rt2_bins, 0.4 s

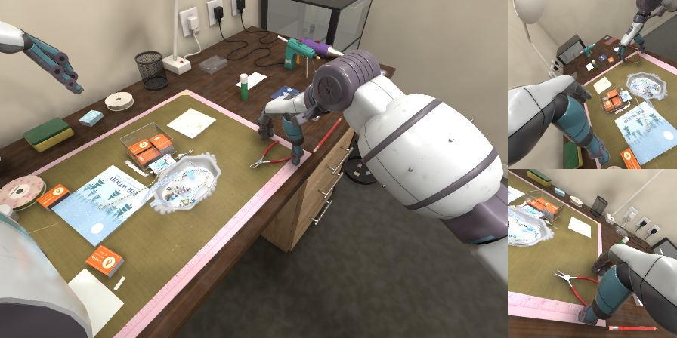R 662 291 26, 0 0 -100, 27 96 0, 93, tips 22 2 153, 30 115 155, 6 115 154. L 317 602 209, 0 0 -100, -100 0 0, 119, tips 21 14 152, 30 -130 154, 6 -130 154. Camera 240 48 475, 53 41 -74, 61 -79 0

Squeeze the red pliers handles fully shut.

0 128 128 123 128 128 126 55 128 128 128 128 128 128 128 128 128 128 128 128 128 128 128 0 128 128 128 128 128 128 128 128 128
